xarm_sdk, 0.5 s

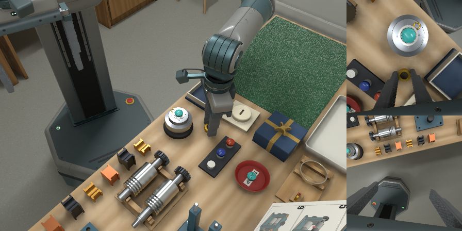R 506 -130 268, 0 0 -100, 0 -100 0, 128. L 626 217 14, 0 0 -100, -95 32 0, 31. Base. Camera 1026 -111 698, -55 29 -78, 47 88 0
right.set_servo_cartesian([505.9, -130.4, 267.9, 180.0, 0.1, 0.0])
right.set_gripper_position(850)
left.set_servo_cartesian([626.2, 217.3, 14.0, 179.7, 0.0, -108.6])
left.set_gripper_position(206)
base.move(0.0, 0.0, 0.0)

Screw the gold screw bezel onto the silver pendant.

right.set_servo_cartesian([506.0, -130.3, 267.9, 180.0, 0.1, 0.0])
left.set_servo_cartesian([627.1, 217.4, 26.3, 179.8, 0.0, -108.6])
left.set_gripper_position(0)
base.move(-0.1, 0.1, 0.0)
